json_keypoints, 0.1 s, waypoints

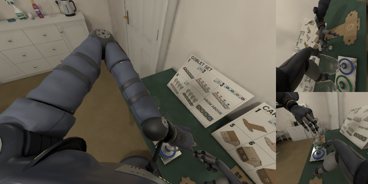R 225 -215 115, -19 78 -59, 88 40 24, 92, tips 15 -7 124, 24 101 126, 6 100 126, -10 40 66, -21 39 59. L 281 -92 198, 31 -2 -95, -1 100 -2, 69, tips 15 -6 125, 24 -89 126, 6 -90 125, -10 -43 56, -22 -42 51. Base. Head 20 51. Camera 121 26 670, 59 21 -78, 34 -94 0
{"right": {"points": [248.7, -308.6, 185.8, 176.0, -237.0, 101.4, 274.8, -192.1, 128.6], "thumb": [15.2, -6.6, 124.5], "index": [24.0, 100.5, 125.6], "middle": [5.8, 100.0, 125.6], "ring": [-10.2, 40.2, 65.8], "little": [-21.0, 39.4, 59.0]}, "left": {"points": [243.5, -89.4, 312.0, 280.4, -47.4, 197.0, 281.3, -136.1, 199.1], "thumb": [14.7, -5.9, 124.5], "index": [24.0, -88.7, 125.8], "middle": [6.2, -90.5, 125.2], "ring": [-10.0, -42.6, 55.9], "little": [-21.8, -41.9, 50.9]}, "base": [0.0, 0.0, 0.000], "head": [0.350, 0.897]}

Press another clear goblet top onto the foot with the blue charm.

{"right": {"points": [248.4, -309.1, 185.2, 175.7, -236.6, 101.4, 275.3, -192.3, 128.7], "thumb": [15.2, -6.6, 124.4], "index": [23.3, 99.7, 125.6], "middle": [5.8, 100.2, 125.6], "ring": [-10.2, 40.1, 65.8], "little": [-20.8, 39.5, 59.1]}, "left": {"points": [244.2, -89.5, 297.2, 280.0, -54.5, 181.9, 281.1, -129.0, 183.8], "thumb": [16.7, -38.9, 119.5], "index": [21.9, -73.7, 125.6], "middle": [5.8, -74.5, 123.3], "ring": [-10.3, -42.0, 56.1], "little": [-21.4, -41.9, 50.8]}, "head": [0.347, 0.897]}
